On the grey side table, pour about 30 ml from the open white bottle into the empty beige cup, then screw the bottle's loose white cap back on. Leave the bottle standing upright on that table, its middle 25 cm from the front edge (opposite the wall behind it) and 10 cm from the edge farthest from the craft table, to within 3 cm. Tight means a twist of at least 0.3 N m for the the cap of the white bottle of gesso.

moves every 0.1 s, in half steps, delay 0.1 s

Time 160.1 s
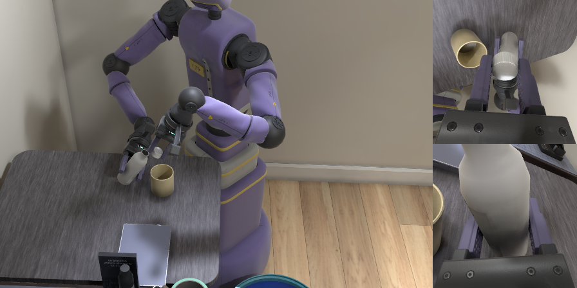C542 R446786532486510401421439506041e428757623 L463752522449586494414449511025e537739527

R502494502500500524500 L475490529500494512500
R502496502501500514500 L484492521502496510500
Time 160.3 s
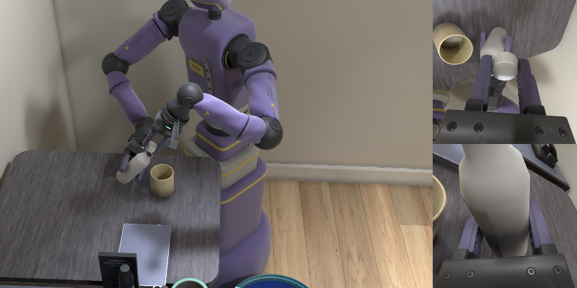C542 R446786532485509402426433505041e428756622 L461751525446584493416446509025e535739527

R503496504501500506500 L492496514501498506500
R503496504500500502500
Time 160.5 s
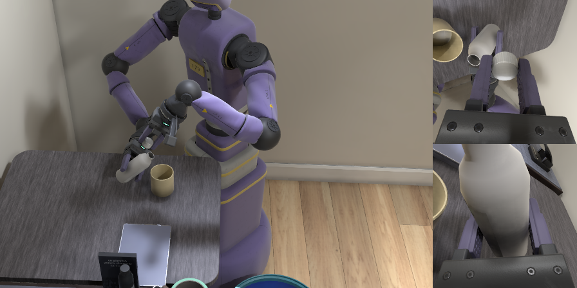C542 R447785531485509402429430505041e428756621 L459751527443582493418443507025e535740527

hold
R500498502
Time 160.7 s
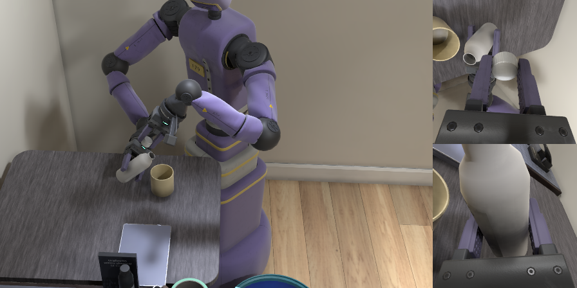C542 R447785532485509402429429505041e428756621 L459751527443582493418443507025e535740527

hold
hold
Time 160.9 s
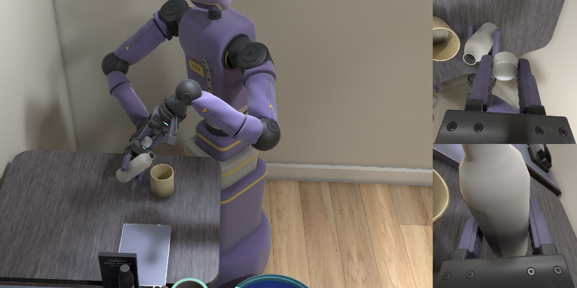C542 R447785532485509402429429505041e428756621 L459751527443582493418443507025e535740527

hold
hold
